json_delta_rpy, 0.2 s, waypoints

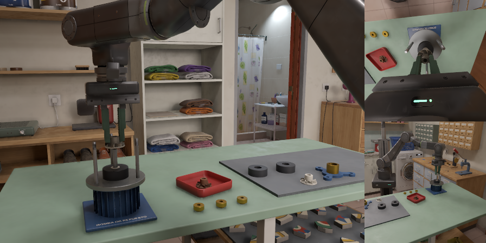R 504 510 181, 0 0 -100, -35 94 0, 20. Camera -165 350 318, 99 1 -16, 1 -100 -1

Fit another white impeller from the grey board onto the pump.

{"arm": {"position": {"x": 0.1, "y": -0.1, "z": -6.0}, "rotation": {"roll": 0.3, "pitch": -0.5, "yaw": 0.1}, "grip": 0.14}}
